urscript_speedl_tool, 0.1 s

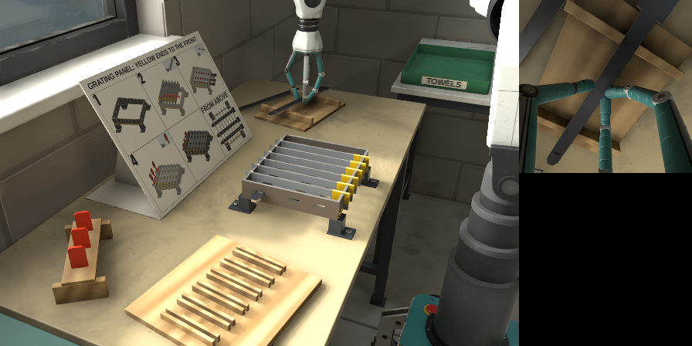R 134 532 1378, 0 100 0, 81 0 -58, 11, tips 0 -23 199, 2 4 198, -7 4 196. Base. Camera 569, 0 49 87, 100 0 0

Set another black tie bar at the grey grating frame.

speedl(in_tool([-0.009, 0.004, -0.032, 0.00, 0.00, 0.00]), a=5)
rq_move(255)
set_thumb([0.000, 0.000, 0.000])
set_index([0.000, 0.000, 0.000])
set_middle([0.000, 0.000, 0.000])
set_base([0.000, 0.000, 0.00])
